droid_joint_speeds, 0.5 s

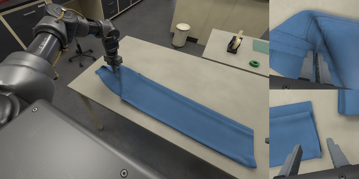R joints 110 55 -120 123 -66 -11 -25, 484 -362 141, 26 -1 -97, 0 -100 1, 50. L joints 93 41 -125 65 -61 16 -62, 591 468 39, 0 0 -100, 1 -100 0, 7. Torso joints 736. Base. Head 30 52. Camera 115 38 625, 53 31 -79, 50 -87 0

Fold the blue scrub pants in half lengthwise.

[0.00, 0.00, 0.00, 0.00, 0.00, 0.00, 0.00, 0.55, 0.03, 0.00, -0.01, 0.00, -0.03, 0.01, -0.03, 0.95, 0.000, 0.000, 0.000, 0.000, 0.00, 0.00]
